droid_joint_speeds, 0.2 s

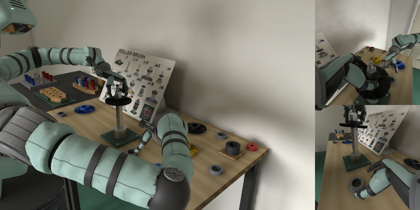R joints 51 69 -42 110 125 -56 21, 466 -140 43, -41 49 -76, 77 64 0, 42, tips 13 2 105, 13 76 106, 5 36 62. L joints 89 63 -62 111 113 -49 58, 494 10 176, -36 -54 -77, -83 56 0, 26, tips 14 -12 104, 12 -64 105, 5 -38 54. Torso joints 156. Base. Camera -31 -766 537, 63 67 -39, 73 -68 0

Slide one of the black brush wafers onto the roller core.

[-0.14, -0.12, -0.12, 0.15, -0.39, 0.25, 0.07, 0.49, 0.000, 0.000, 0.000, 0.000, 0.000, 0.000, 0.000, 0.000, 0.000, -0.35, -0.11, -0.10, 0.01, -0.41, 0.26, -0.14, 0.87, -0.009, -0.001, 0.000, 0.000, 0.000, 0.000, 0.000, 0.000, 0.000, 0.000, 0.000, 0.000, 0.00]
